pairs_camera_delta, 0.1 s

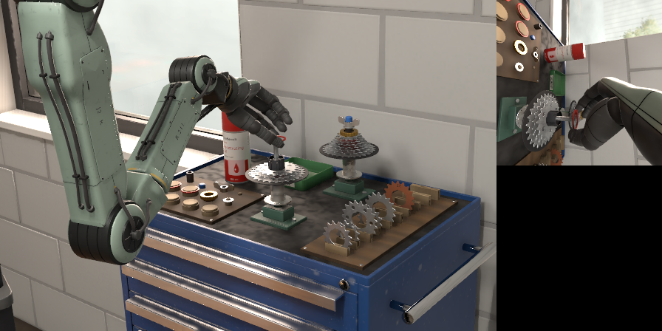R 55 -61 1621, 74 61 30, -1 -43 90, 36, tips 19 28 148, 27 85 150, 5 83 149, -16 79 145. Base. Camera 656, -5 -94 -33

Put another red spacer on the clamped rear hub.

position x=+1 y=+21 z=+6 rotation rx=+0.1 ry=+0.1 rz=-0.3 grip=-15 thumb thumb_x=+1 thumb_y=+4 thumb_z=+0 index index_x=+0 index_y=-4 index_z=-1 middle middle_x=+0 middle_y=+0 middle_z=+0
